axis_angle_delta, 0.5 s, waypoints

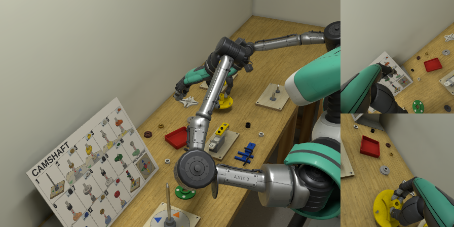R 598 -314 71, 0 -1 -100, 80 60 -1, 15, tips 15 32 124, 24 61 125, 5 62 125, -10 41 58, -21 40 52. L 460 97 332, 0 0 -100, -100 0 0, 96, tips 15 12 123, 21 -106 124, 4 -106 125, -13 -107 122, -28 -104 102. Base. Camera -103 1050 1059, 47 -67 -57, -83 -55 -4

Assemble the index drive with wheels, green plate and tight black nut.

right position: -3.4 -3.5 2.8; rotation: 0.00 0.00 -1.00 16.1; gripper: 0.0; thumb: 0.3 2.9 -1.2; index: -0.3 -1.4 -0.5; middle: 0.0 -1.5 -0.6; ring: 0.0 0.1 -0.1; little: 0.0 0.1 -0.1
left position: -0.1 0.0 0.0; rotation: 0.07 -1.00 0.03 0.1
base: 0.0 0.0 0.0
